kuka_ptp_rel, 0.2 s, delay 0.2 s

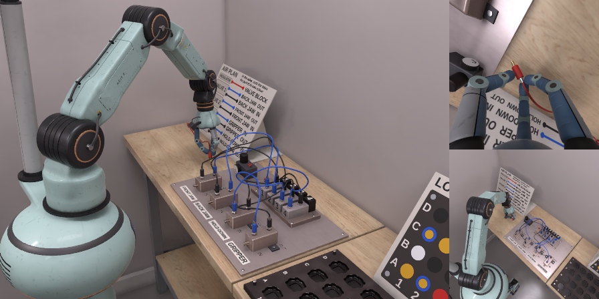R joints -22 43 90 -11 47 -55, 511 175 58, -2 -13 -99, 9 99 -13, 13, tips 0 -26 146, 7 5 147, -8 4 147. Torso joints 318. Camera -279 -1015 755, 53 73 -44, 81 -59 -2

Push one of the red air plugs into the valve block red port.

PTP_REL {A1 -1.28, A2 1.60, A3 -2.47, A4 -2.78, A5 4.11, A6 3.50}
GRIP(12.4)
